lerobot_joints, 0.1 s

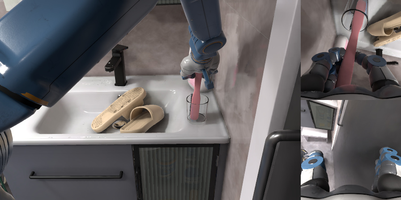R joints -15 1 -10 144 77 27 -67, 359 -36 1164, 39 72 -58, 91 -20 37, 115, tips 0 -72 116, 15 70 117, -15 70 117. L joints 20 43 -49 85 -33 14 0, 353 734 1024, 1 68 -74, -96 -21 -20, 9, tips 0 15 114, 12 -19 115, -15 -14 115. Torso joints 255. Camera 252 -13 1360, -5 86 -50, 100 4 -4
{"right_j1.pos": -14.8, "right_j2.pos": 0.6, "right_j3.pos": -10.4, "right_j4.pos": 144.4, "right_j5.pos": 76.8, "right_j6.pos": 27.1, "right_j7.pos": -66.7, "right_grip.pos": 100, "right_thumb_x.pos": 0.0, "right_thumb_y.pos": -71.6, "right_thumb_z.pos": 115.8, "right_index_x.pos": 15.3, "right_index_y.pos": 70.4, "right_index_z.pos": 117.4, "right_middle_x.pos": -15.3, "right_middle_y.pos": 70.4, "right_middle_z.pos": 117.4, "left_j1.pos": 19.9, "left_j2.pos": 43.2, "left_j3.pos": -49.0, "left_j4.pos": 84.8, "left_j5.pos": -32.9, "left_j6.pos": 14.5, "left_j7.pos": 0.4, "left_grip.pos": 8, "left_thumb_x.pos": 0.0, "left_thumb_y.pos": 15.1, "left_thumb_z.pos": 114.1, "left_index_x.pos": 12.2, "left_index_y.pos": -18.8, "left_index_z.pos": 115.1, "left_middle_x.pos": -14.9, "left_middle_y.pos": -13.8, "left_middle_z.pos": 115.2, "t1.pos": 255.0}

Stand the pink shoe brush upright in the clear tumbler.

{"right_j1.pos": -14.8, "right_j2.pos": 0.6, "right_j3.pos": -10.4, "right_j4.pos": 144.4, "right_j5.pos": 76.7, "right_j6.pos": 27.1, "right_j7.pos": -66.7, "right_grip.pos": 100, "right_thumb_x.pos": 0.0, "right_thumb_y.pos": -71.6, "right_thumb_z.pos": 115.8, "right_index_x.pos": 15.3, "right_index_y.pos": 70.4, "right_index_z.pos": 117.4, "right_middle_x.pos": -15.3, "right_middle_y.pos": 70.4, "right_middle_z.pos": 117.4, "left_j1.pos": 19.9, "left_j2.pos": 43.2, "left_j3.pos": -49.1, "left_j4.pos": 84.8, "left_j5.pos": -32.9, "left_j6.pos": 14.5, "left_j7.pos": 0.4, "left_grip.pos": 9, "left_thumb_x.pos": 0.0, "left_thumb_y.pos": 15.7, "left_thumb_z.pos": 114.0, "left_index_x.pos": 11.2, "left_index_y.pos": -19.8, "left_index_z.pos": 115.1, "left_middle_x.pos": -13.9, "left_middle_y.pos": -14.8, "left_middle_z.pos": 115.2, "t1.pos": 255.0}
